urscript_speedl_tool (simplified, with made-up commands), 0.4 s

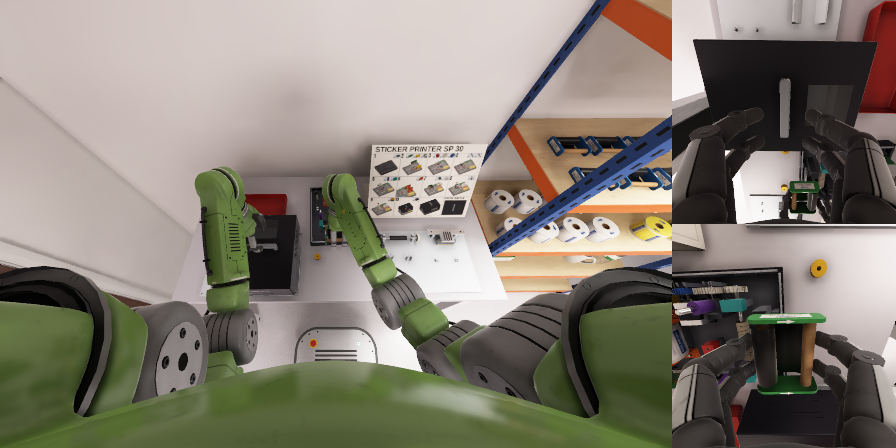R 9 718 376, -1 100 1, 4 1 -100, 61, tips 19 -38 146, 18 39 147, -18 39 146, -18 -38 146. L -253 636 314, 0 100 0, 0 0 100, 46, tips 18 31 147, 18 -31 146, -18 -31 147, -18 31 146. Base. Head 0 60. Camera 825, 0 87 50, 100 0 0

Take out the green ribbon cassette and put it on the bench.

right: speedl(in_tool([0.009, 0.137, 0.031, 0.00, -0.01, 0.05]), a=5)
right: rq_move(161)
right: set_thumb([0.000, 0.000, 0.000])
right: set_index([0.000, 0.000, 0.000])
right: set_middle([0.000, 0.000, 0.000])
right: set_ring([0.000, 0.000, 0.000])
left: speedl(in_tool([0.000, 0.001, 0.000, 0.00, 0.00, 0.00]), a=5)
left: rq_move(161)
left: set_thumb([0.000, 0.000, 0.000])
left: set_index([0.000, 0.000, 0.000])
left: set_middle([0.000, 0.000, 0.000])
left: set_ring([0.000, 0.000, 0.000])
set_base([0.000, 0.000, 0.000])
set_head([0.00, 0.00])
